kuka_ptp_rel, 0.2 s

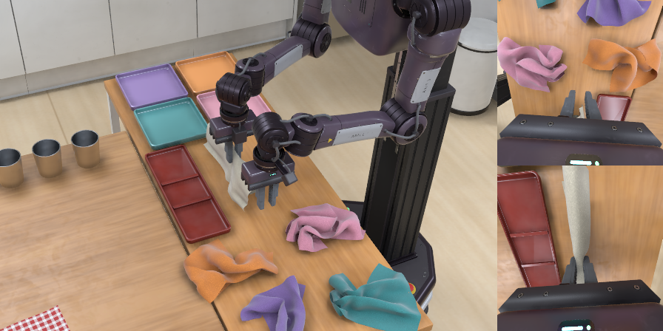R joints 8 -6 -29 90 -9 -100 -50, 435 3 91, 0 0 -100, -100 2 0, 12. L joints 1 -4 3 106 -13 -107 -80, 445 210 123, 0 -1 -100, 100 -1 0, 18. Torso joints 791. Base. Camera 1023 1300 1339, -33 -67 -67, -91 42 3

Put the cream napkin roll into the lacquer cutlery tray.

R: PTP_REL {A1 0.67, A2 0.31, A3 0.02, A4 -0.98, A5 -0.09, A6 2.06, A7 0.05}
R: GRIP(8.7)
